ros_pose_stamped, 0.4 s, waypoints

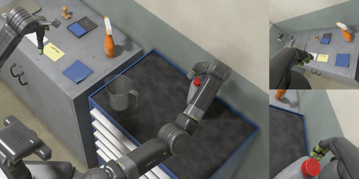R 520 -621 222, 0 0 -100, 98 21 0, 50, tips 15 14 124, 24 79 125, 6 79 125, -10 40 66, -21 39 60. L 505 -5 480, 0 0 -100, -100 0 0, 96, tips 15 12 123, 21 -106 124, 4 -106 125, -13 -107 122, -28 -104 102. Camera -429 -344 1480, 58 0 -81, 1 -100 1
right_pose: {position: {x: 0.5197, y: -0.6205, z: 0.2224}, orientation: {x: -0.628, y: -0.778, z: 0.000, w: 0.001}}
right_gripper: {position: 0.0502}
right_thumb: {thumb_x: 0.0145, thumb_y: 0.0139, thumb_z: 0.1244}
right_index: {index_x: 0.0240, index_y: 0.0788, index_z: 0.1254}
right_middle: {middle_x: 0.0063, middle_y: 0.0795, middle_z: 0.1253}
right_ring: {ring_x: -0.0100, ring_y: 0.0400, ring_z: 0.0660}
right_little: {little_x: -0.0214, little_y: 0.0388, little_z: 0.0595}
left_pose: {position: {x: 0.5047, y: -0.0049, z: 0.4799}, orientation: {x: 0.708, y: -0.707, z: -0.001, w: 0.000}}
left_gripper: {position: 0.0960}
left_thumb: {thumb_x: 0.0150, thumb_y: 0.0120, thumb_z: 0.1231}
left_index: {index_x: 0.0211, index_y: -0.1056, index_z: 0.1242}
left_middle: {middle_x: 0.0040, middle_y: -0.1062, middle_z: 0.1253}
left_ring: {ring_x: -0.0126, ring_y: -0.1069, ring_z: 0.1215}
left_little: {little_x: -0.0282, little_y: -0.1044, little_z: 0.1022}

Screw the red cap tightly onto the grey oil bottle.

right_pose: {position: {x: 0.5210, y: -0.6199, z: 0.2219}, orientation: {x: -0.629, y: -0.777, z: 0.001, w: 0.001}}
right_gripper: {position: 0.0394}
right_thumb: {thumb_x: 0.0146, thumb_y: 0.0219, thumb_z: 0.1244}
right_index: {index_x: 0.0240, index_y: 0.0708, index_z: 0.1254}
right_middle: {middle_x: 0.0063, middle_y: 0.0715, middle_z: 0.1253}
right_ring: {ring_x: -0.0100, ring_y: 0.0401, ring_z: 0.0656}
right_little: {little_x: -0.0212, little_y: 0.0387, little_z: 0.0596}
left_pose: {position: {x: 0.5047, y: -0.0051, z: 0.4799}, orientation: {x: 0.707, y: -0.707, z: 0.000, w: 0.000}}
